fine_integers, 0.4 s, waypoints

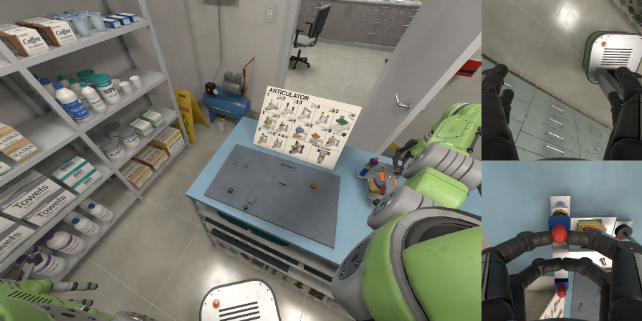R 427 -724 120, 4 7 -100, -84 54 0, 10, tips 19 -15 131, 18 11 130, -18 6 130, -18 -6 130. L 202 461 87, 0 0 -100, 0 -100 0, 126, tips 18 74 147, 18 -74 147, -18 -74 147, -18 74 147. Base. Head -10 50. Camera 108 -15 690, 63 -11 -77, -17 -98 0
42705,-72444,11997,-14795,26914,635,995,1860,-1482,13099,1842,1113,13029,-1842,638,12967,-1842,-596,12984,20224,46115,8658,31414,1,-32,12610,1842,7400,14657,1842,-7408,14653,-1842,-7408,14653,-1842,7408,14653,0,0,0,-1738,8774

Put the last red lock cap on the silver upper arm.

42695,-72469,11980,-14793,26910,637,1151,1854,-1599,13115,1842,1214,13030,-1842,739,12967,-1842,-697,12987,20227,46102,8667,31407,2,-42,12610,1842,7402,14656,1842,-7410,14652,-1842,-7410,14652,-1842,7410,14652,-10,-18,-2,-1733,8774
